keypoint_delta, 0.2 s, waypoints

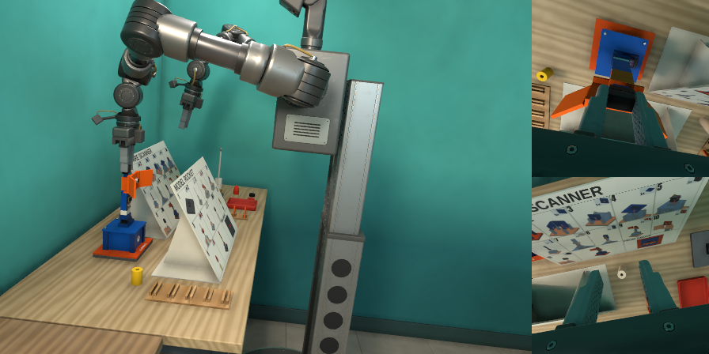R -292 185 1523, -21 98 0, 3 0 100, 42. L -383 281 1163, 0 100 0, 3 0 100, 27. Base. Camera 546, 2 23 97, 99 -10 0

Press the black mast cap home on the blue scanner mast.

R500500500 L500501500499500473501500528 B500500500
